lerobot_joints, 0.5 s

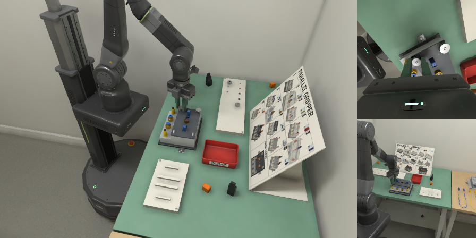R joints -12 21 111 0 48 112, 411 10 77, 0 0 -100, 99 -17 0, 23. Torso joints 430. Base. Camera 773 -735 774, -33 65 -68, 89 45 -1
{"j1.pos": -12.2, "j2.pos": 21.5, "j3.pos": 110.5, "j4.pos": 0.1, "j5.pos": 48.1, "j6.pos": 111.9, "grip.pos": 21, "t1.pos": 430.0, "forward.pos": 0.0, "left.pos": 0.0, "turn_left.pos": 0.0}

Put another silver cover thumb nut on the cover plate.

{"j1.pos": -12.4, "j2.pos": 21.5, "j3.pos": 110.7, "j4.pos": 0.2, "j5.pos": 48.0, "j6.pos": 113.5, "grip.pos": 34, "t1.pos": 430.0, "forward.pos": 0.0, "left.pos": -0.1, "turn_left.pos": 0.0}
